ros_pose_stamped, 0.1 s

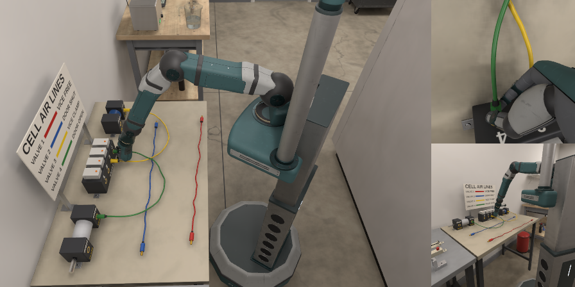R 653 265 50, 86 -4 -52, -46 40 -79, 1, tips 20 37 123, 16 61 126, 7 45 63. Base. Camera -170 784 1107, 33 -57 -75, -86 -52 1
pose: {position: {x: 0.6527, y: 0.2654, z: 0.0504}, orientation: {x: -0.466, y: 0.735, z: -0.284, w: 0.402}}
gripper: {position: 0.0009}
thumb: {thumb_x: 0.0201, thumb_y: 0.0368, thumb_z: 0.1230}
index: {index_x: 0.0158, index_y: 0.0605, index_z: 0.1256}
middle: {middle_x: 0.0069, middle_y: 0.0449, middle_z: 0.0631}
base: {forward: 0.0000, left: 0.0000, turn_left: 0.000}

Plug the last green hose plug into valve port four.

pose: {position: {x: 0.6612, y: 0.2692, z: 0.0525}, orientation: {x: -0.463, y: 0.733, z: -0.285, w: 0.408}}
gripper: {position: 0.0000}
thumb: {thumb_x: 0.0217, thumb_y: 0.0761, thumb_z: 0.0998}
index: {index_x: 0.0251, index_y: 0.0165, index_z: 0.0979}
middle: {middle_x: 0.0069, middle_y: 0.0450, middle_z: 0.0634}
base: {forward: 0.0001, left: 0.0000, turn_left: 0.000}
